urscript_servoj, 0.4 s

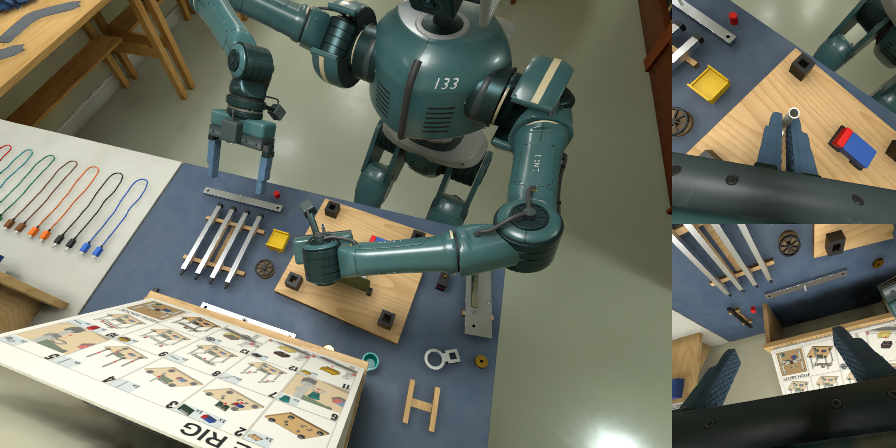R joints 142 56 -122 128 -97 63 -117, 460 -199 264, 64 10 -77, -16 99 -1, 99. L joints 97 15 -105 76 -39 76 89, 418 -37 121, -50 -40 -77, -63 78 0, 6. Torso joints 347. Base. Camera 697 226 805, -40 -33 -86, -55 83 -6
servoj([2.4761, 0.9789, -2.1343, 2.2336, -1.6844, 1.1025, -2.0335]) # right
rq_move(26) # right
servoj([1.6971, 0.2610, -1.8374, 1.3252, -0.6802, 1.3315, 1.5539]) # left
rq_move(240) # left
set_torso([0.347])
set_base([0.000, 0.000, 0.0000])

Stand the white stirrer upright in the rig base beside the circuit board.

servoj([1.6932, 0.2608, -1.8396, 1.3259, -0.6848, 1.3267, 1.5507]) # left
rq_move(255) # left
